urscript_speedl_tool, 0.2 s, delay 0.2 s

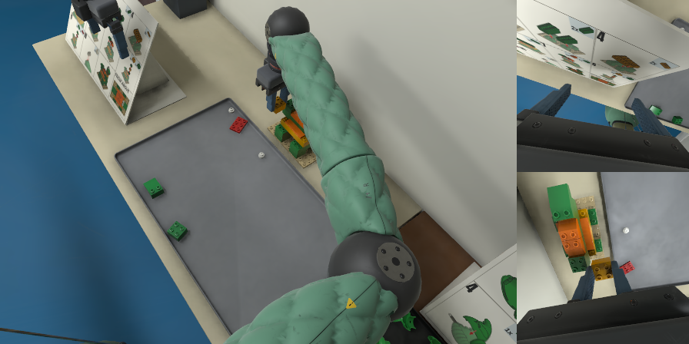R 82 685 638, 0 100 0, -78 0 -63, 30. L -323 597 735, 0 100 0, 70 0 -71, 110. Camera 1594, 4 84 53, 100 -5 0

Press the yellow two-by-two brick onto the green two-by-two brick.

speedl(in_tool([0.011, -0.043, 0.068, 0.02, -0.02, 0.08]), a=5) # right
rq_move(207) # right
speedl(in_tool([0.000, 0.000, 0.000, 0.00, 0.00, 0.00]), a=5) # left
rq_move(0) # left
